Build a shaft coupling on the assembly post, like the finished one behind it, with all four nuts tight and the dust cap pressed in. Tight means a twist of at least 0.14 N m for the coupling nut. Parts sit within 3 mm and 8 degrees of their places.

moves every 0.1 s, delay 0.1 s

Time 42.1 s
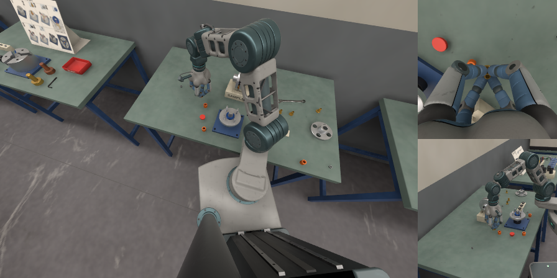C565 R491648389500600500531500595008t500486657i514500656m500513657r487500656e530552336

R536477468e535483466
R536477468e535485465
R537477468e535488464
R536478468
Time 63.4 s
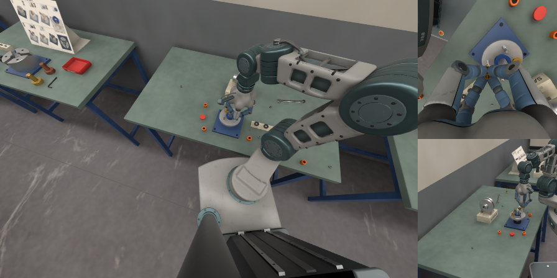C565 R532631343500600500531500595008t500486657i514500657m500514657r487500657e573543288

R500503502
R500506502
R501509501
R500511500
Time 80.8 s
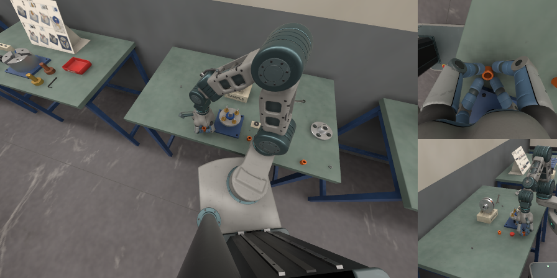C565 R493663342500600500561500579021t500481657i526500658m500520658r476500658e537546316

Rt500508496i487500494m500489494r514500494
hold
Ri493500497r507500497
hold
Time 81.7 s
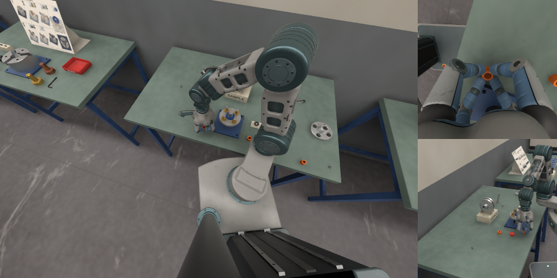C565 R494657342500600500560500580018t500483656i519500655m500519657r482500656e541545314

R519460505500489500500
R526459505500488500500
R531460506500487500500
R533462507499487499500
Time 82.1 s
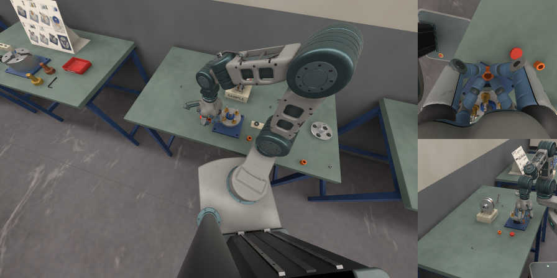C565 R502642344499600501547500588018t500483656i519500655m500519657r482500656e552542308

R535466508499488499500
R534473508500489499500
R526490505500493499500
R515505503
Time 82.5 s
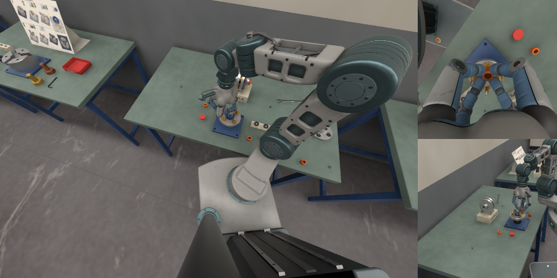C565 R516629347499600501531499595018t500483656i519500655m500519657r482500656e565542299

R506509502
hold
R501500500
hold
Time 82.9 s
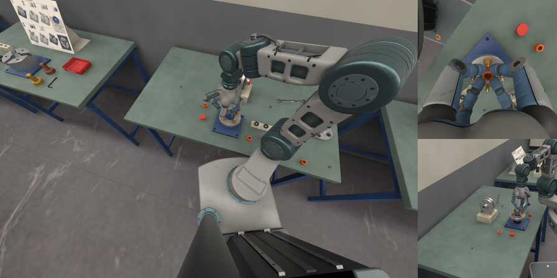C565 R519632347500600500530500595018t500483656i519500655m500519657r482500656e566542298

hold
R500503500
R500506499
R500511500
R500514500
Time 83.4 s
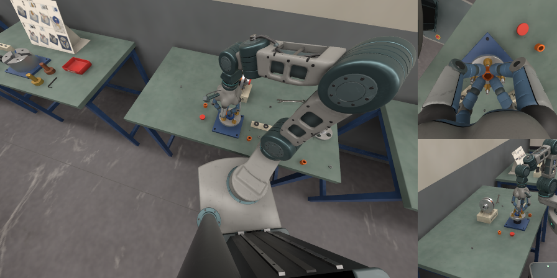C565 R519634347500600500530500595018t500483656i519500655m500519657r482500656e565542299

R500515500
R500515500
R500515500
R500514500
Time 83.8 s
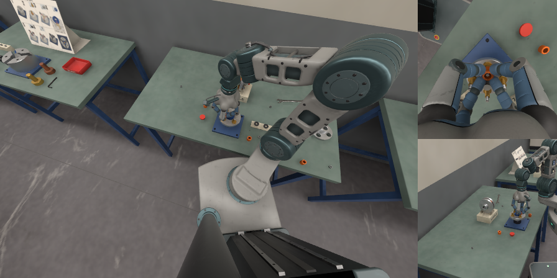C565 R519640347500600500531500595018t500483656i519500655m500519657r482500656e563542301

R500508499
hold
R500500500
hold
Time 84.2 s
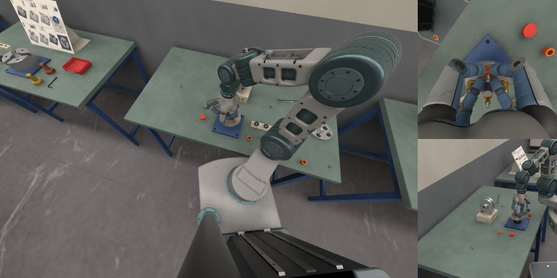C565 R519643347500600500530500595018t500483656i519500655m500519657r482500656e562542302

Rt500505498i496501498m500492496r505501497
Rt500502499i498500499m500497498r502500499
Rt500499500i501500500m500501500r499500500
Rt500497500i503500500m500503500r497500500
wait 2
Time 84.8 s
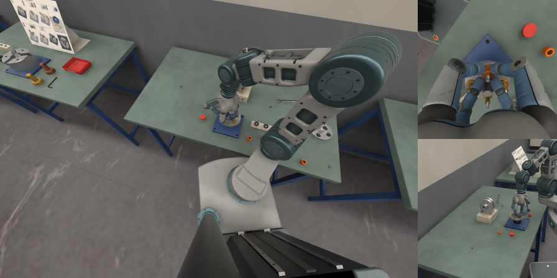C565 R519643347500600500530500595022t500480657i521500655m500521657r480500656e562542302

Rt500497500m500501500
Ri500500501m500502500r498500501
Rt500497501i501500502m500502501
Ri502500502r498500502
Rr498500501
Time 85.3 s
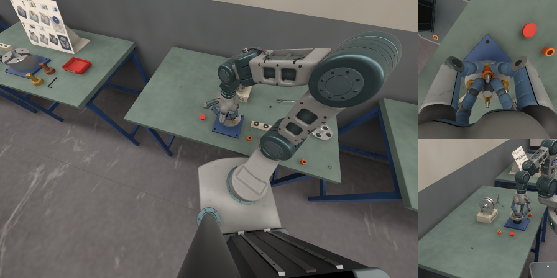C565 R519643347500600500530500595029t500476657i524500657m500524657r477500657e562542302

R500499500t500496500i505500501m500504500r495500501
R500493500
R500486500
R500479500
R501475499
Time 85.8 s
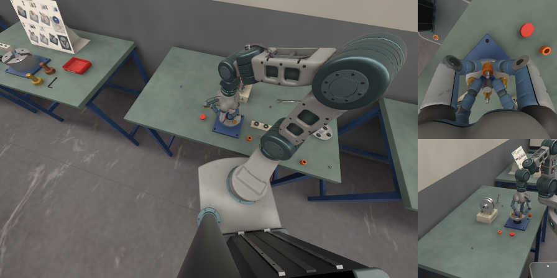C565 R519639347500600500530500595036t500472657i528500658m500528657r472500658e563542301

R508471495500497500500
R518472490500493500500
R531486483499491500500
R540504477499491499500
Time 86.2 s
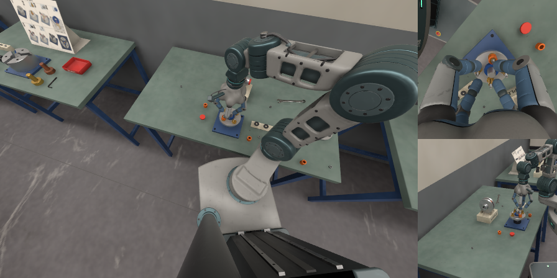C565 R524628344499600501524499597037t500472657i528500658m500528657r472500658e570542294

R543516475499490499500
R542522476500490500500e521501469
R539529478500490500500e512497474
R536533479500490500500e504495480
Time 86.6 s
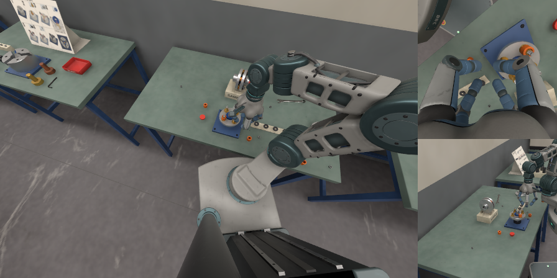C565 R544637333500600501508499600037t500472657i528500658m500528657r472500658e581543278

R529537483499491500500e497496491
R522539488500492500500e491497502
R513535493500495500500e489498509
R506525496e490500511
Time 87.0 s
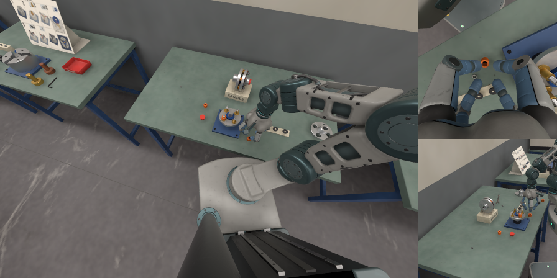C565 R553653327500600500496500600037t500472657i528500658m500528657r472500658e578542277

R501513499
hold
R500500500
hold
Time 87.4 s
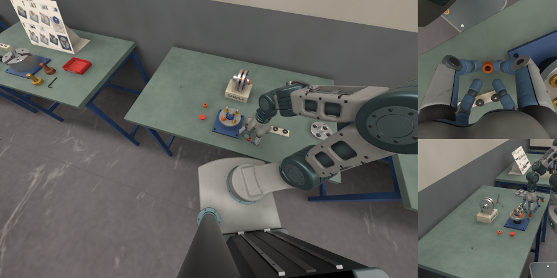C565 R554656327500600500496500600037t500472657i528500658m500528657r472500658e577542279

R500501501t500503500i496500500m500496500r503500500
R500507500t500503499i495500498m500496499r505500498
R500514500t500503500i497500500m500497500r503500500
R500516500t500502500i496500499m500497499r504500499e491504511
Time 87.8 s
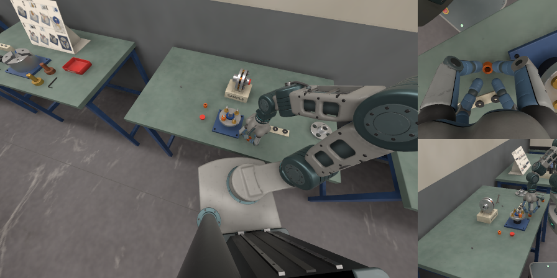C565 R554658327500600500496500600031t500475657i525500657m500525657r475500657e576542280

R500514501t500499500i501500500m500501500r499500500e492505508
R500508499t500500501i501500500m500500501r499500500
Ri501500501r499500501
hold
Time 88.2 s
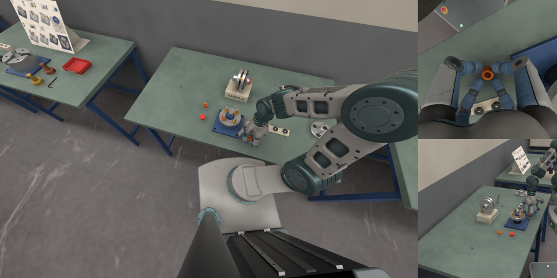C565 R554663327500600500496500600031t500475658i525500657m500525657r475500657e573543284

hold
Rt500507500i495500500m500494500r505500500
Ri494500500
Ri494500500m500494500r506500500
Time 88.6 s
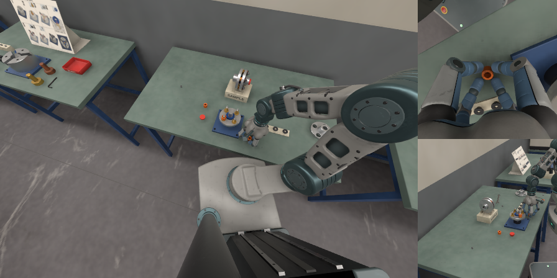C565 R554663327500600500496500600022t500480658i521500658m500521658r478500658e573543284

Rt500503499i498500499m500497499r502500499
Rt500505497i494500497m500493496r506500497
Rt500508496i490500495m500488494r510500495
Rt500506497i492500496m500491496r507500497
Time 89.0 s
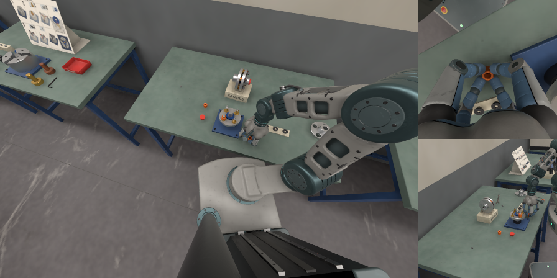C565 R554663327500600500496500600018t500482657i519500657m500519657r481500657e573543284

hold
hold
R500494500m500491496
R500487500
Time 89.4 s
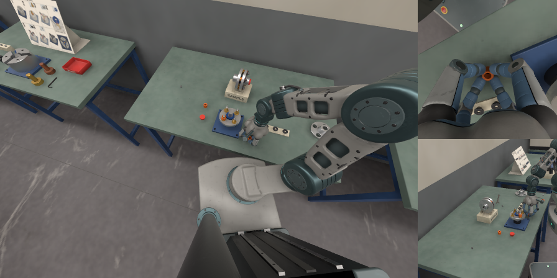C565 R554662327500600500496500600018t500482657i519500657m500519657r482500657e574543283

R498474501500504500500
R496463503500508500500e507498475
R491456507500511500500e507498478
R486455510500512499500t500506497i491500496m500489495r508500496
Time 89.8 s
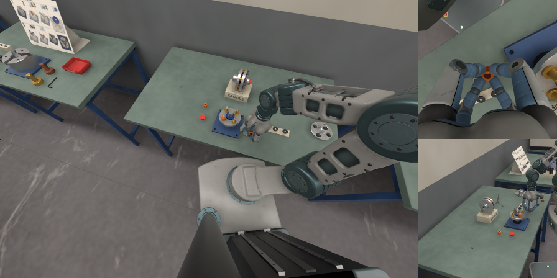C565 R552648329500600501506499600018t500482657i519500657m500519657r482500657e577542275

R477459517499513499500t500507496i490500495m500488494r509500495
R470466522499513500500
R466474525500512500500i489500495r509500496
R466483525500510500500m500488494
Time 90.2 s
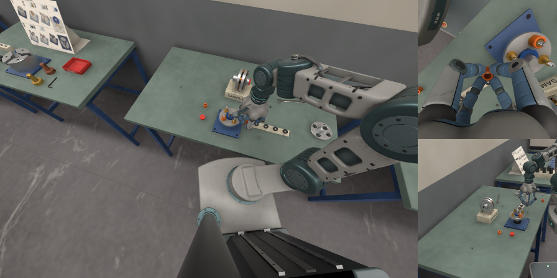C565 R543634335500600500522500597018t500482657i519500657m500519657r482500656e577542276

R472493520500507500500
R480501513
R490503506
Rt500505498i493500497m500491496r505500498
